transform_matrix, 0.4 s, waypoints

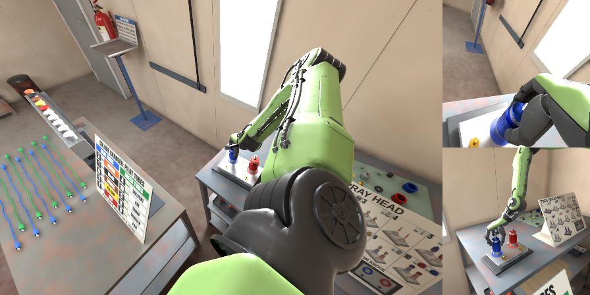R 369 -507 939, 7 5 -100, 71 -70 2, 37, tips 14 19 124, 24 71 126, 6 71 125, -10 43 55. Base. Head -52 50. Camera 97 -61 1587, 40 -51 -77, -79 -61 0
matrix: 0.701 0.710 0.073 0.369 0.708 -0.704 0.048 -0.507 0.085 0.018 -0.996 0.939; gripper: 0.037; thumb: 0.014 0.019 0.124; index: 0.024 0.071 0.126; middle: 0.006 0.071 0.125; ring: -0.010 0.043 0.055
base: 0.000 0.000 0.000
head: -0.909 0.873

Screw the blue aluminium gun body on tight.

matrix: 0.725 0.683 0.090 0.369 0.680 -0.730 0.064 -0.506 0.109 0.015 -0.994 0.939; gripper: 0.036; thumb: 0.014 0.018 0.124; index: 0.024 0.072 0.126; middle: 0.006 0.072 0.125
